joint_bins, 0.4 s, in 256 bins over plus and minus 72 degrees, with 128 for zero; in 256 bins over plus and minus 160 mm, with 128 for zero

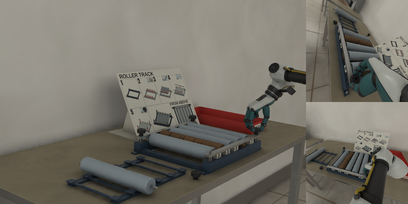R joints 20 60 59 88 -75 -64, 413 -605 93, 0 0 -100, 83 56 0, 22, tips 16 27 124, 24 64 126, 7 65 125, -10 43 56, -22 42 51. Torso joints 430. Base. Camera 100 1214 532, 38 -90 -19, -92 -40 5

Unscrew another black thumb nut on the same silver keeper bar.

138 124 118 122 118 115 19 128 128 128 128 128 128 128 128 128 128 128 128 128 128 128 128 128 128 128
